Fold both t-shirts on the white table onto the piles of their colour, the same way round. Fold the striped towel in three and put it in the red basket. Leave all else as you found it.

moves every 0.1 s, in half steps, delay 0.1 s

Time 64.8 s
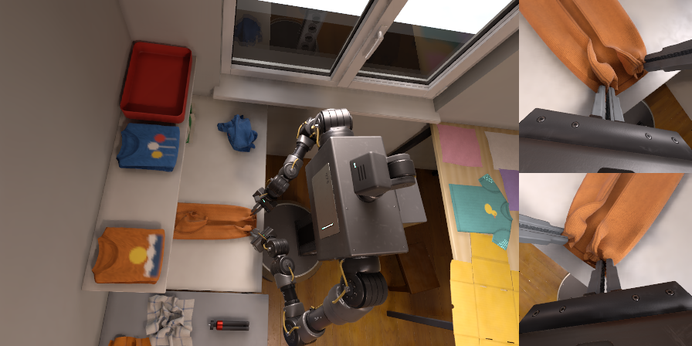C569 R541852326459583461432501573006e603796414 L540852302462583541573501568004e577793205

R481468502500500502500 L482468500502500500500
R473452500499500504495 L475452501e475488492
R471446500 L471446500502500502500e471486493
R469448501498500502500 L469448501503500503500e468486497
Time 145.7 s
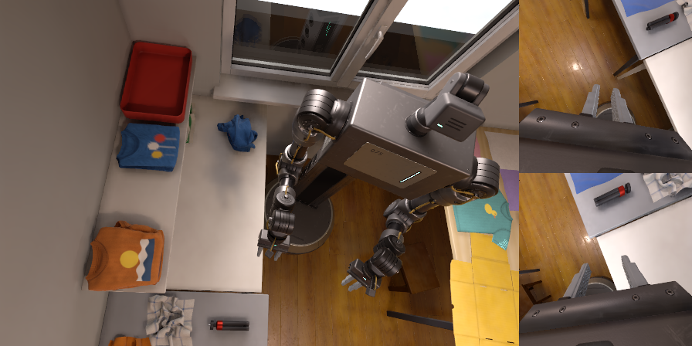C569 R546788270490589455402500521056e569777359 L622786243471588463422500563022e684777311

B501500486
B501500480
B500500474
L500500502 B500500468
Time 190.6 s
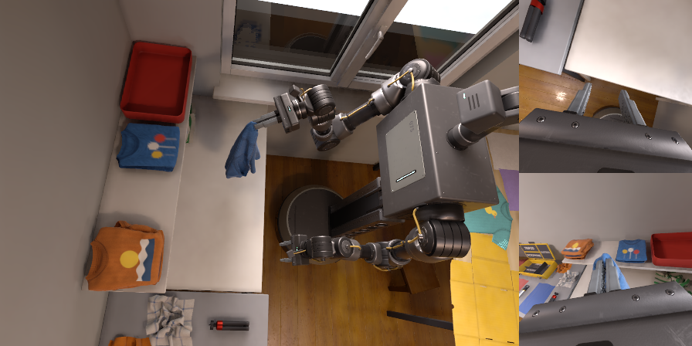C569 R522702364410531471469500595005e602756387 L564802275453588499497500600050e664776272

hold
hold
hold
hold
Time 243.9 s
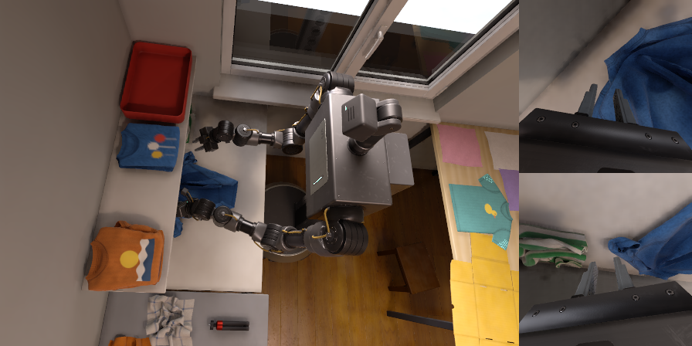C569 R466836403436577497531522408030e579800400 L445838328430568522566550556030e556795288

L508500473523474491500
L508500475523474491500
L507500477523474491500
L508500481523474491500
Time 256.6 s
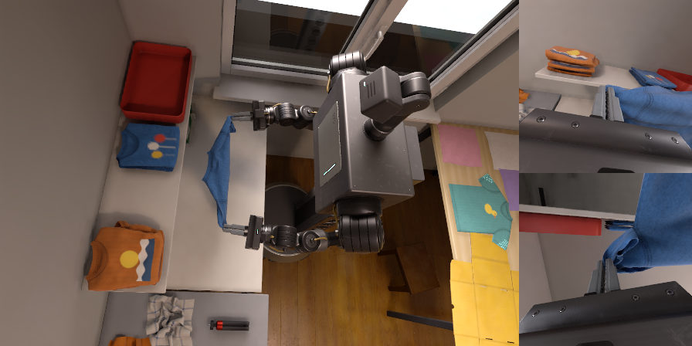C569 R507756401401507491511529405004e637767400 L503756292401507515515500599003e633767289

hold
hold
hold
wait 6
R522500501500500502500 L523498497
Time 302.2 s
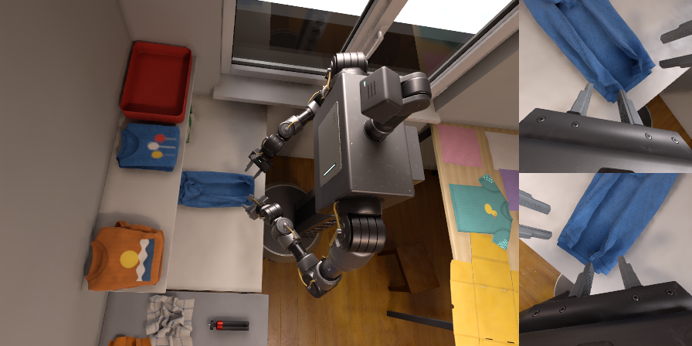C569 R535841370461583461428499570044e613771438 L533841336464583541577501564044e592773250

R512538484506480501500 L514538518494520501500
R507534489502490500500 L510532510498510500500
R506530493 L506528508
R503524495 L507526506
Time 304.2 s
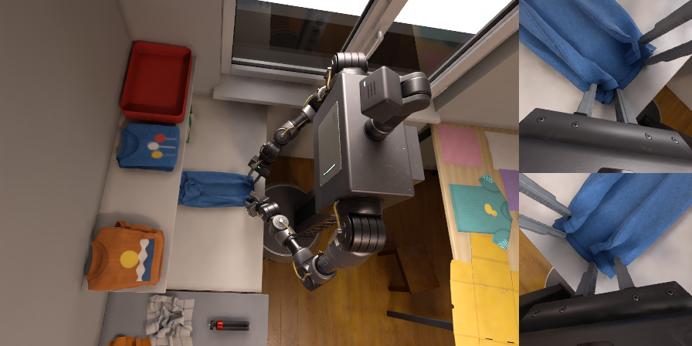C569 R537853367466585459419495559031e608773435 L536853340469585543585505552032e588774255

R493500503 L495500497
R495500503
hold
hold
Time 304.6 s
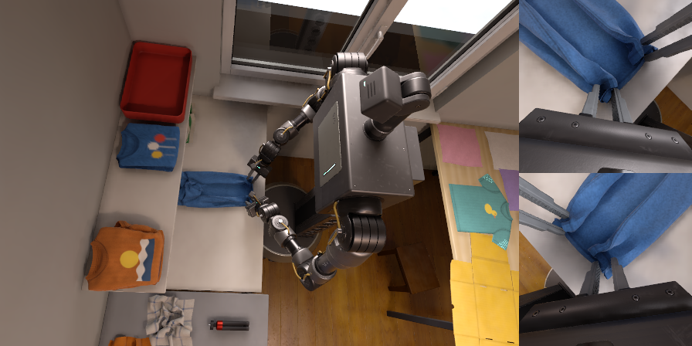C569 R536853367466585459419495559021e608773435 L535852340469585543585505552023e588774255

hold
R500500500500500500504
R498500502500500500490 L497500497500500500490
R495500503 L495500497
R495500503 L495500497
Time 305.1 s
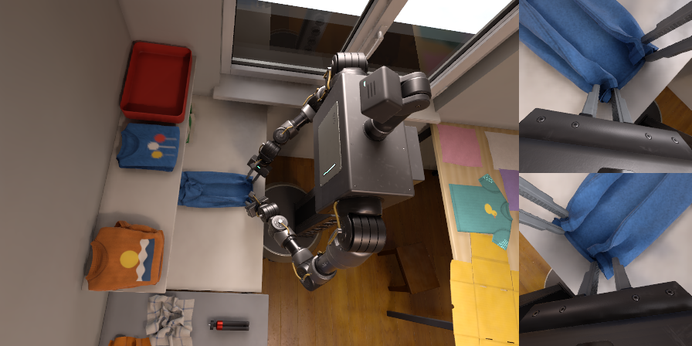C569 R536853368466585459419495559022e608773436 L535852340469585543585505552023e588774255

hold
L498500500500500500497
L500500500
hold
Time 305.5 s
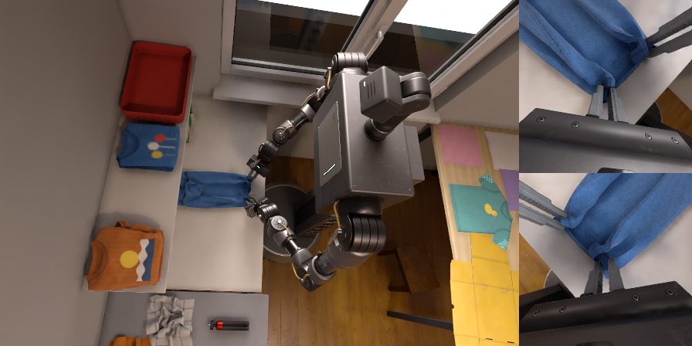C569 R535853368466585459419495559011e607773436 L534852340469585543585505552011e587774255

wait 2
R497500503500500500494 L497500497500500500495
R495500505500500500494 L495500497500500500495
R495500503500500500495
L497502497
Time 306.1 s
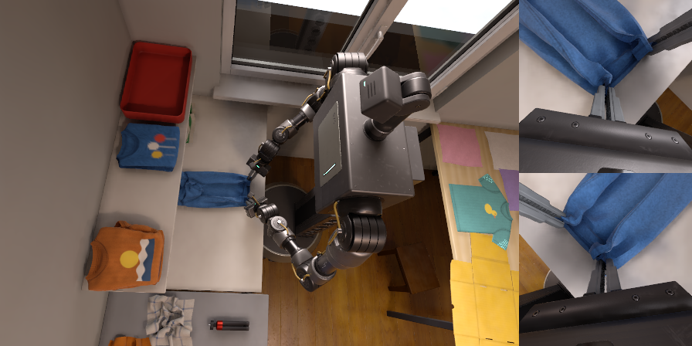C569 R535853368466584459419495558006e607773436 L534852339469585543585505552005e587774254

hold
L498500498500500500490
hold
hold
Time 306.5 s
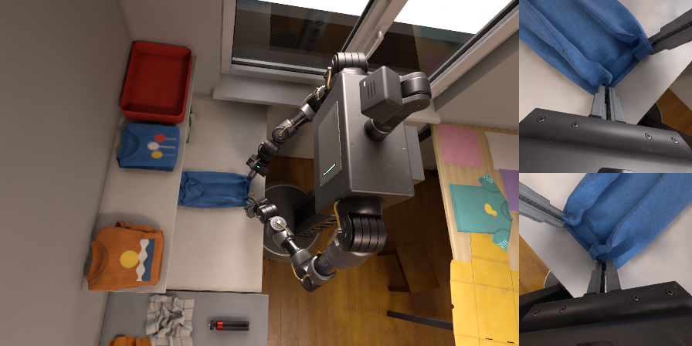C569 R535853368466584459419496558005e607773436 L534852339469585543585504552005e587774254

L500502500498500500500
hold
hold
R512496501500498498500 L513496499500502498500
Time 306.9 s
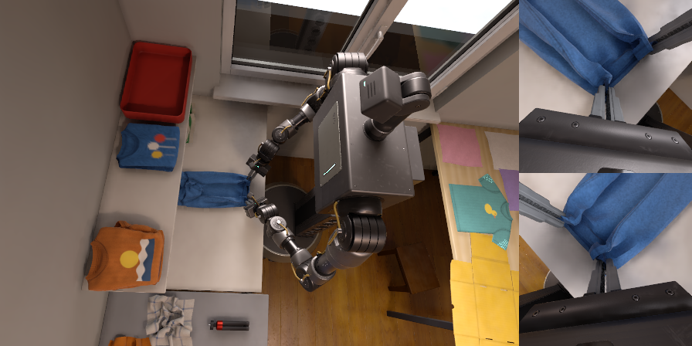C569 R535853368466584459419496558005e607773436 L534852339469585543585505552005e587774254

R527492500498496498500 L525492497502504498500e504494482
R537488500497494497500 L533488497505506497500e509492477
R537486500497494497500 L535486498503506497500e513494478
R531484501497494497500 L531484497503506497500
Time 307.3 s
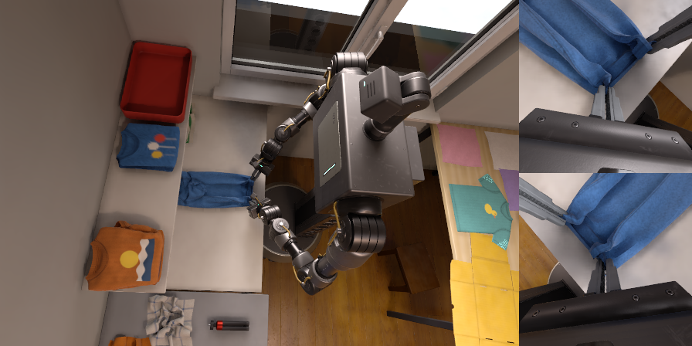C569 R540851368468584456417498556005e609772438 L539850339472584546587502550005e588773252

R522482501497494497500 L523482497502506498500
R510478502496498499500 L509478498504502501500
R502472502495502503500 L500472498506498501500
R498466500495504505500 L496466499506494501500
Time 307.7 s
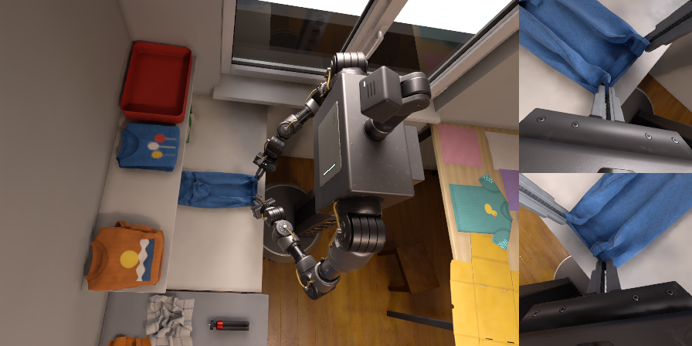C569 R544846368470583453416500554005e612770442 L543846338474583549588500547005e590772248

R496464501495506503500 L496464499505494503500
R495464503495506503500 L496464499505496503500
R491464502495504503500 L492464500505496503500
R484466500495506505500 L484464500503492503500
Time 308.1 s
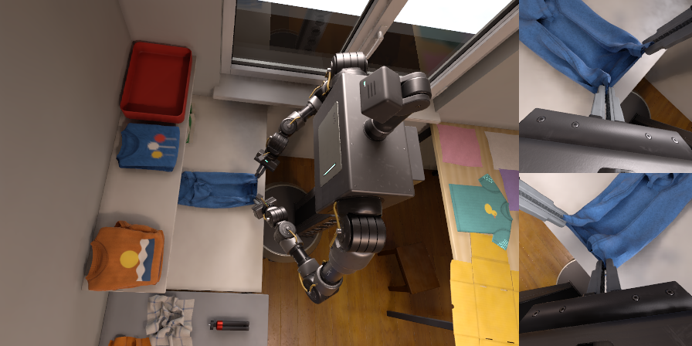C569 R543839369466581451418500557005e615769444 L542838338470581551586500550005e592771245

R475466501495510505500 L476466499503490503500
R465466502495512503500 L463466500505490505500
R452466502495510503500 L452466502505490505500
R442468503495510503500 L442468501503488503500
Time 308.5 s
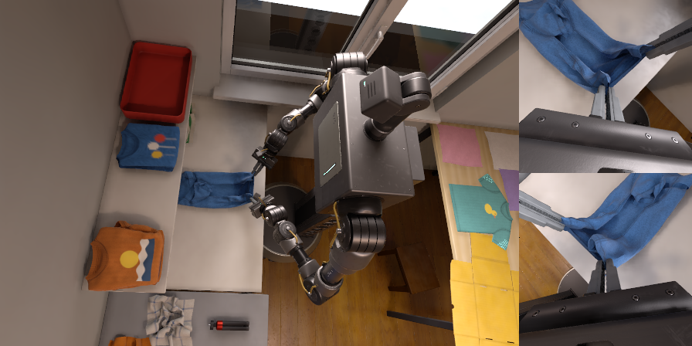C569 R537831369461578451422500563005e615768445 L536831339465578552583500556005e592770244

R438472504497510503500 L436472500503488503500
R438478504497510503500 L436480502505490503500
R440486503495510505500 L440486501505490503500
R442492503495510505500 L445492500503490503500
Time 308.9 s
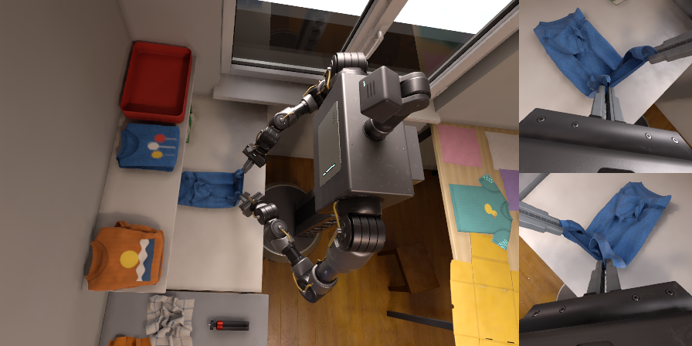C569 R524826369455575452427500568005e608770444 L522826339459575552578500563005e587771246

R444498502497510503500 L443498497503490505500
R442500501497510503500 L443502499503492505500
R442502501497508503500 L441502499503492503500
R442502501497508503500 L441504497503492503500
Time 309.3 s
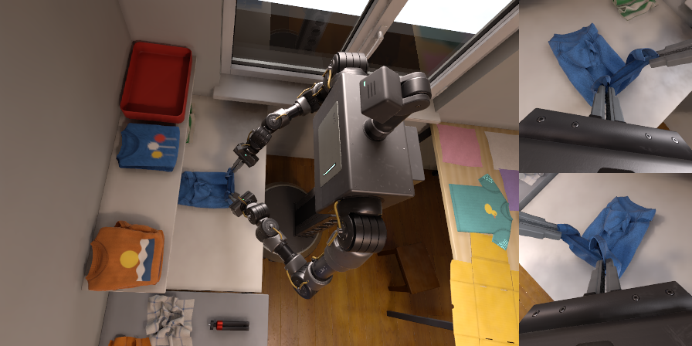C569 R511825369450572452432500573005e601772440 L510825339453572551574500567005e581772249

R440504501497510503500 L441504499503492503500e468500515
R440504503497510503500 L441504499502490502500e467500517
R442506503499508504500 L441504499501490504500e469500520
R440510503500508502500 L441510499502492502500
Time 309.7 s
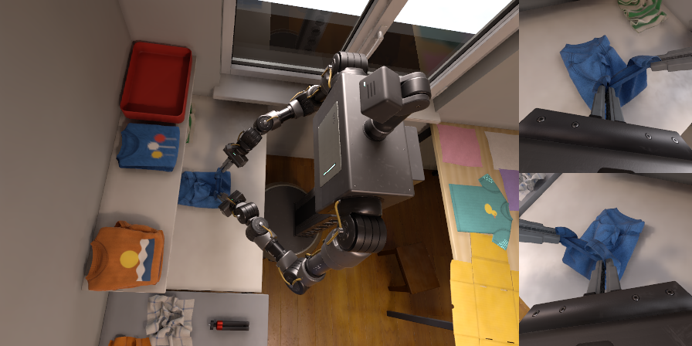C569 R498826370445570454436500577005e593773436 L497826339449571549569500572005e574772253

R438514502500508502500 L438516500502494502500
R436518504500506502500 L436520500502494502500
R438522504500506502500 L438524502500492500500
R446522504500506502500 L445522500500492500500
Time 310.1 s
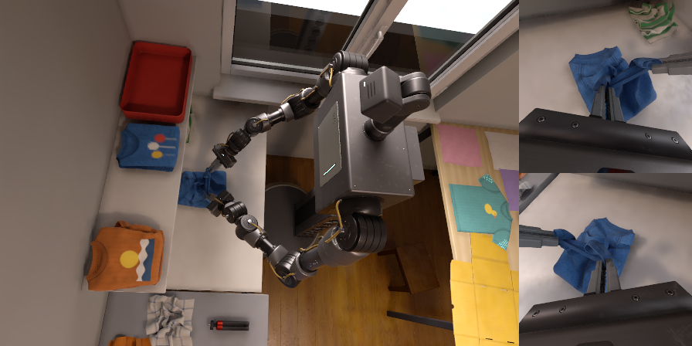C569 R485830370442569456440500580005e584774431 L484830339446569548566500575005e567772258

R456518504500506500500 L455518500500494502500
R473510502500504500490 L473510500
hold
hold
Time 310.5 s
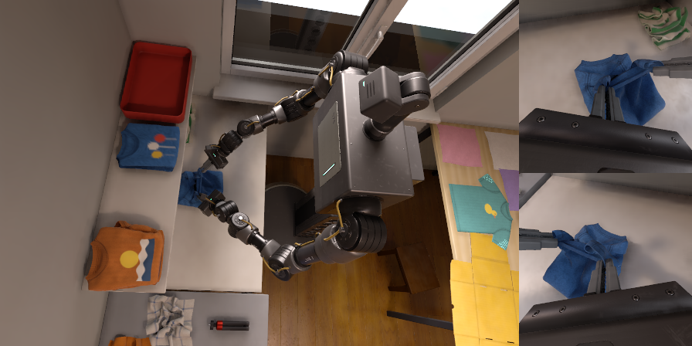C569 R477833370440568458442500582005e576773427 L475833340444568546563500577005e561771264

hold
R502500502
R500500502500502500500
hold
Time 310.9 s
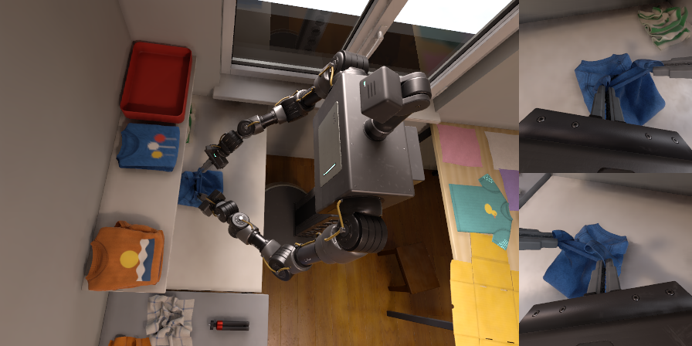C569 R477833370440568458442500582005e576773427 L476833340444568546563500577005e561771264

hold
hold
R485506501 L486506499500498500500
R471514502502502498500 L471514502498496498500
R459518501502504498500 L458518503498496498500
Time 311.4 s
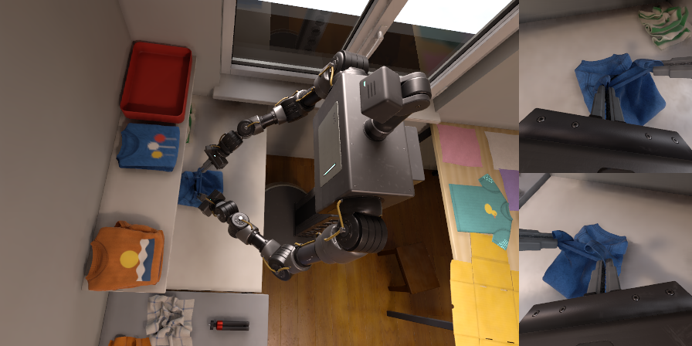C569 R476834370440568458443500582005e575773426 L475833340443568546563500578005e560771265

R455520500 L456520502498496498500
R457520499500504498500 L456520502
R461518499 L460520503498496500500
R465518500502504498500 L465520502498496498500
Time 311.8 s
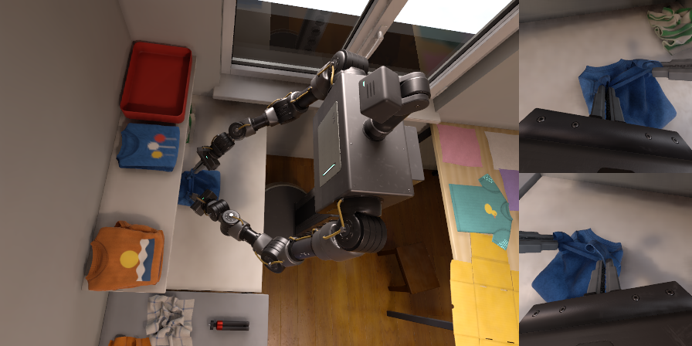C569 R467838370440569460445500583005e565771422 L466838341443570544561500579005e553769272

R469520501503504497500 L467520501497496497500
R471522502503504497500 L469522501497496497500
R473522500503504497500 L473524502497496497500
R477520501503504495500 L475522501497496495500
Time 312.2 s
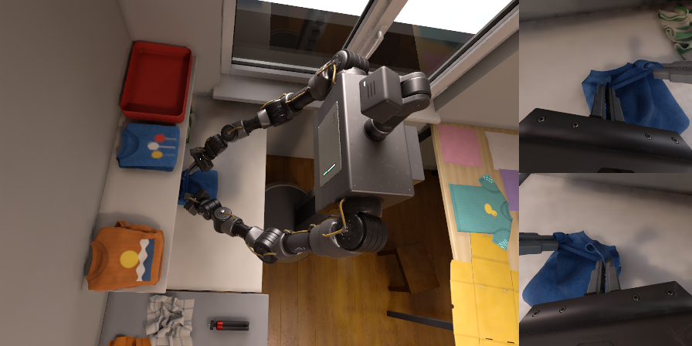C569 R460842370440571462446500584005e557768417 L459842341444571542559500580005e545766279

R482516500503504495500 L481516502497496495500
R489508502 L490510500
hold
hold
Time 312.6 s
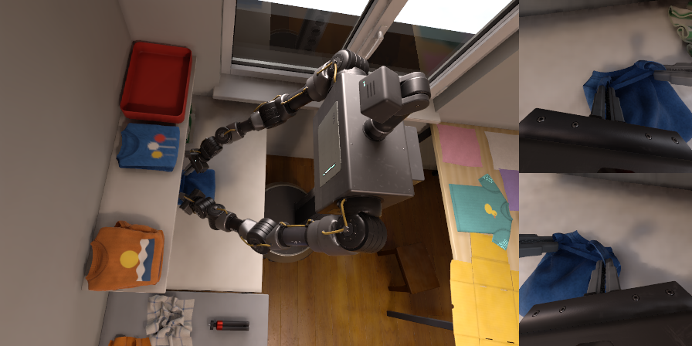C569 R456846370442573465448500586005e550765413 L454846341445573539558500582005e539762286

hold
L500500500
hold
R500502500500502500519 L500500500500500500519
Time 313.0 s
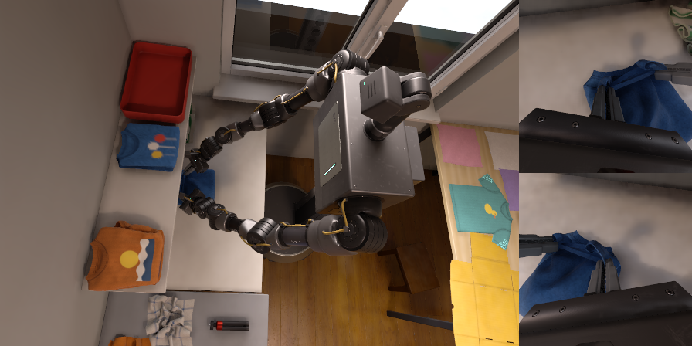C569 R456846370442573465448500586005e550765413 L454846341444573539558500582005e539762286

hold
R500500500500500500500
R500498500
hold
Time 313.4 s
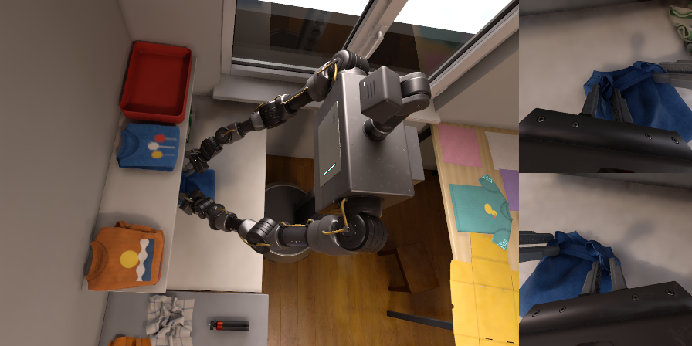C569 R456846370441573465449500586024e550766412 L454846341444573539558500582024e539762286

hold
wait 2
R500496500 L500496500
R502480502500500502500 L500482498500500502500
R505462505499500504500 L503466495502500502500
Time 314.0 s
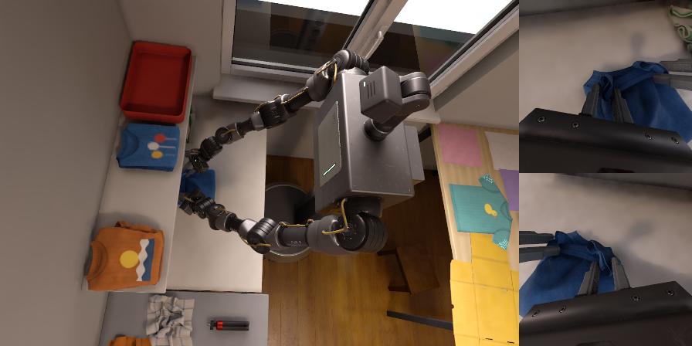C569 R456845370442573465449500586024e550766413 L454846341444573539558500582024e539762286

R509454506497500503500 L508456492503500503500
R511460505497500503500 L510456492503500505500
R506476501 L507474495
L500490498
